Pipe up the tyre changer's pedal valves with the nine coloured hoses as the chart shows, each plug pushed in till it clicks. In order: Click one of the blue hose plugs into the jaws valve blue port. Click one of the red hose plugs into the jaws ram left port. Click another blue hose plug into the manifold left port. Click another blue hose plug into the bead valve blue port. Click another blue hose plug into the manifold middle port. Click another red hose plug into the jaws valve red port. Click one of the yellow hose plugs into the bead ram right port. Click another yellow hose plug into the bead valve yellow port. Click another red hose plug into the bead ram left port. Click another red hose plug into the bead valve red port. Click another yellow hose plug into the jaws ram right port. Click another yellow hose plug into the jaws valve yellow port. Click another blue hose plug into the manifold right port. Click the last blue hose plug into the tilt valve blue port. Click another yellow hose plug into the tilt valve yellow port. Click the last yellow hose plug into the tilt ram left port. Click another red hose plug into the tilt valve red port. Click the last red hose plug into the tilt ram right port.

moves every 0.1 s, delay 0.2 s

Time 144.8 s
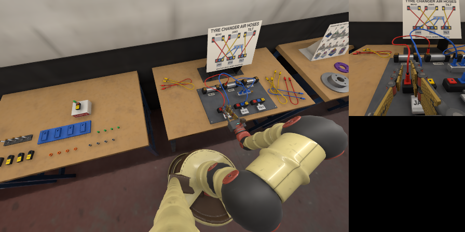C565 R597684350479520596597494523021e589570266

R468442519512475472500
R464450524512472471500
R462461527512471472500
R461470529512470473500
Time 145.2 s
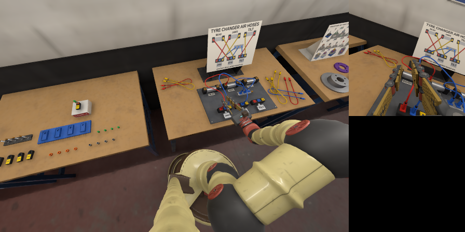C565 R588659354462517591582461541025e576556258

R460481531512470474500
R458489532512469475500
R457495533512469476500
R456497533513469476500
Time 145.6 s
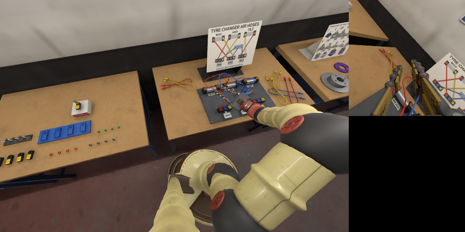C565 R572647365436523573541429558025e572553261

R455498534515469477500
R454498535516468477500
R453499536517469478500
R453499537518469478500
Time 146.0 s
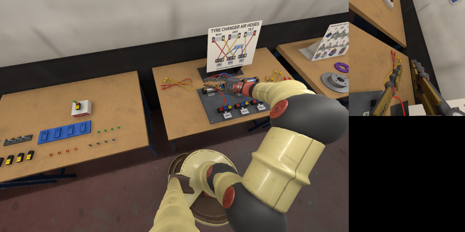C565 R555646378420537547490414550025e572555273

R452499536519469478500
R452499537520469478500
R452499538521469479500
R453499539521469480500
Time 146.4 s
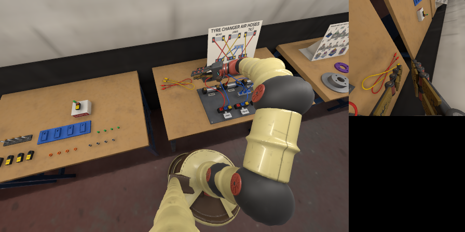C565 R537647393419554522448416516025e568559289

R453500539522470480500
R453502539523470480500
R453511538522469480500
R455521537520469480500
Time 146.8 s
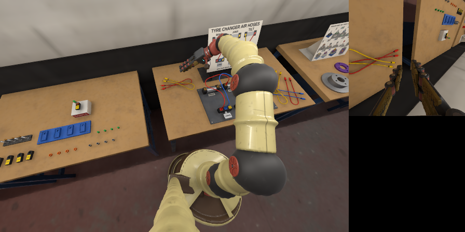C565 R521647407429570507431433473025e559564304

R458536535518470480500
R461544533517470480500
R466552528515471480500
R471553524513474481500
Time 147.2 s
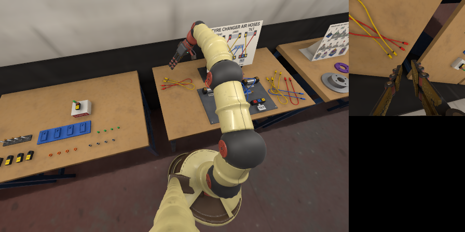C565 R501656424453588502441470425025e546576319

R479551516510479485500
R487545510507484489500
R495537505504490493500
R498528501501495496500
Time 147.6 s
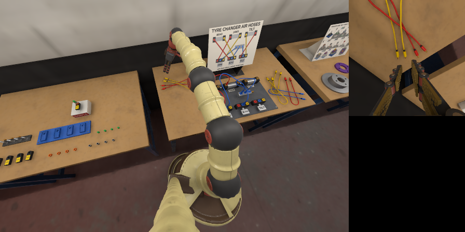C566 R489677434476597503470495405025e532593330

R500516499
R501506498
R501498498501500500500
hold
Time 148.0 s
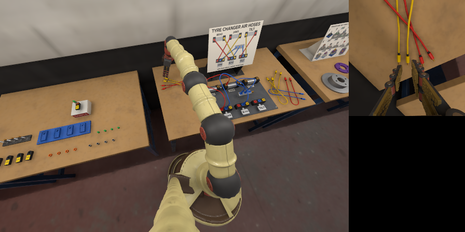C566 R487689436482598503479499402025e528602333

hold
hold
hold
R502498498
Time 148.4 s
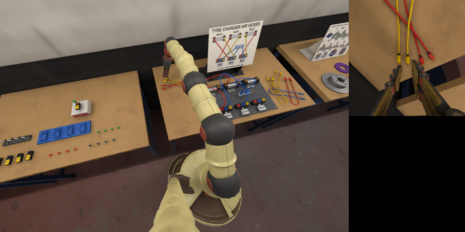C565 R487690436482598504479500402025e528601333

hold
hold
R502498498
hold
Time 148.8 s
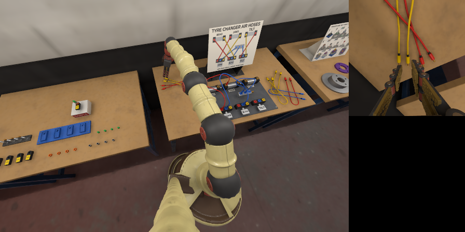C565 R487690436482598504479500402025e528601333

hold
R501511497500501499496
R501524495500501497500
R501533494499501496500
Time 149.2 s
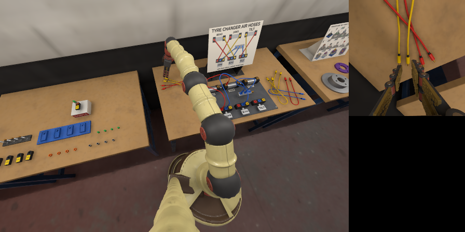C565 R487690436482598504479500402025e528601333

R501530495499500496506
R501525496
R501520497
R501513498
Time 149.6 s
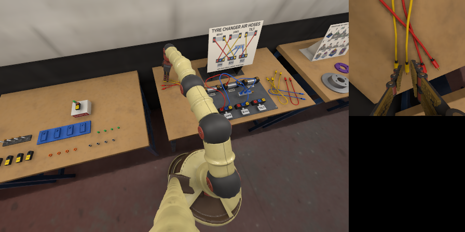C565 R488701435487599502478500402021e527607334

R501510498
R500504498
hold
hold
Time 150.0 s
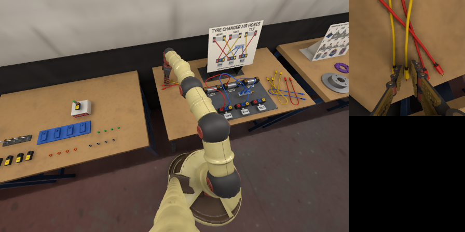C565 R488709435488599502478500402021e526611335

hold
hold
R500500499
R499500499501501500480
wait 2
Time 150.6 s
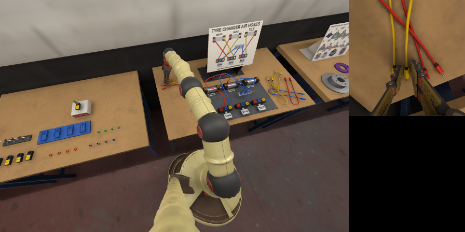C565 R487709435488599502478500402021e526611336

Re499519503
Re500520503
hold
hold
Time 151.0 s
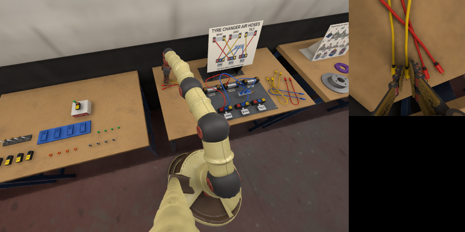C565 R487709435488599503477500403013e525612335

hold
R501498498
R501496498
R501491498
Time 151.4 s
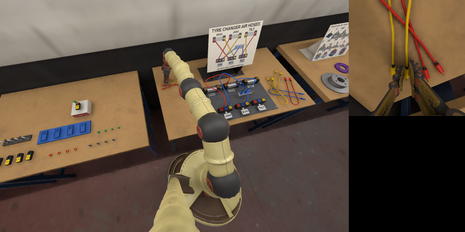C565 R487709435488599503477500403012e526613335

R502483498
R502475498
R502469497
R502466497
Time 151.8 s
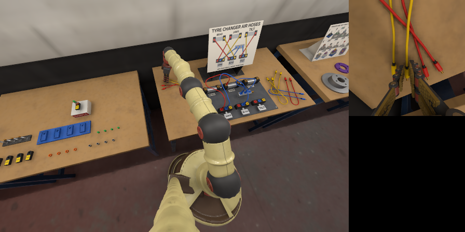C566 R487706434488599503477501403012e526611334

R502465498
R503469498
R502480498
Re498515506
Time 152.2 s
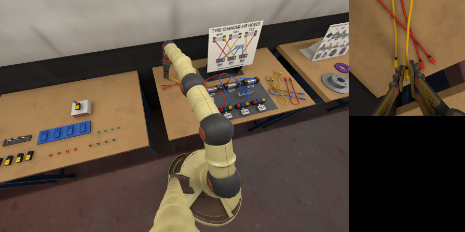C565 R487693435488599504477501403012e526603333

R501498498
hold
hold
hold
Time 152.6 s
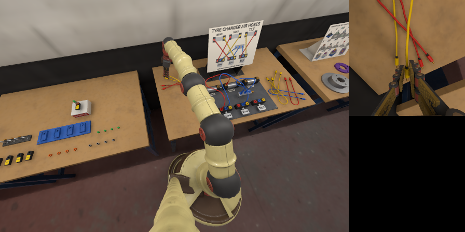C566 R488690434488599503477500403012e527602332

hold
R501497497
hold
hold
hold
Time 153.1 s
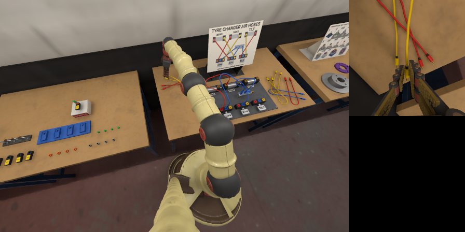C565 R488690434488599503477500403012e527602332

hold
R504482496500502502500
R507464492500505504500
R514446486499512507500
R520442479497518510500
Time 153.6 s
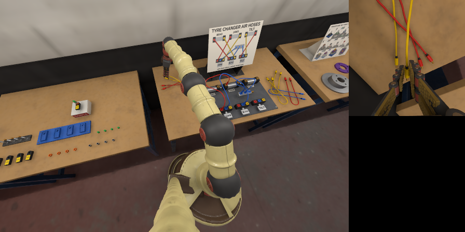C566 R488689434488599503477500403012e527600331

R526441475494523513500
R528441473492526516500
R529442472491529517500
R529441471491530518500
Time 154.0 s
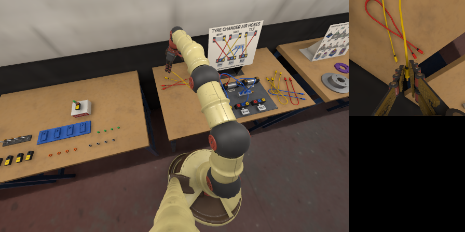C565 R494670429478597505459496409012e536582322

R530441471490530518500
R530441471490530519500
R530441472490529519500
R530441472490529520500
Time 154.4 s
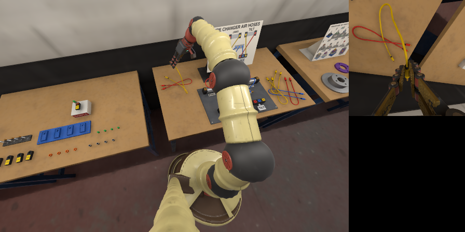C565 R506645417456589509428471437012e548564306

R533443472490529520500
R536449474489529521500
R542465479487529522500
R548483487485530523500
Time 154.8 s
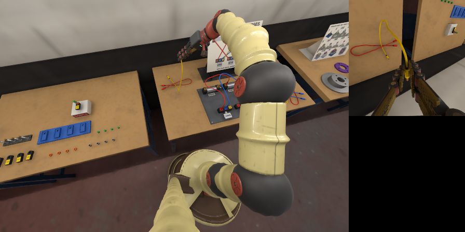C565 R517622406439576521421444474012e556551288

R555503494482530524500
R558515499481530524500
R560523500481530524500
R560523500483530524500
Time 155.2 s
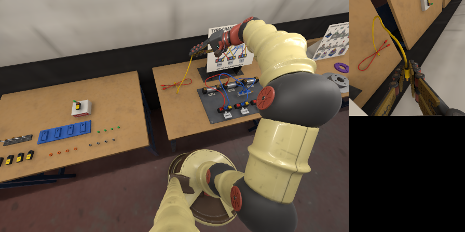C565 R535614401429561536441421518012e563546277

R561523499484529525500
R562524499484528525500
R562525501485527526500
R561525502486527527500
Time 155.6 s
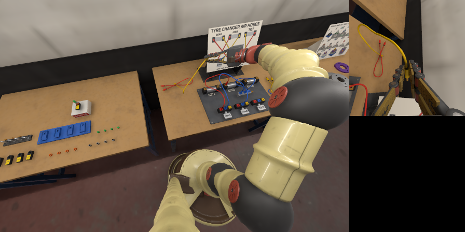C565 R559623401428547552485417554012e571549277

R560526501487527529500
R558528499487527529500
R552535498487526530500
R544542497487524531500
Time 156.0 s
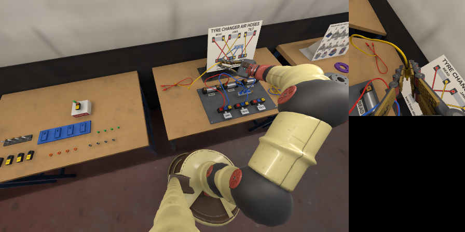C565 R581633402434535567530431566012e581554280

R533552497487521530500
R523557497488518528500
R512554500490513521500
R504545504493507514500
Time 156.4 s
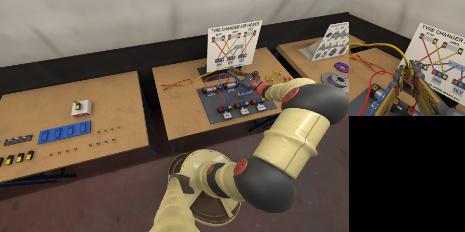C565 R602651402449523583578471556012e590563284

R498535507495503508500
R496528507497501505500
R496515504
R497504500499500500500
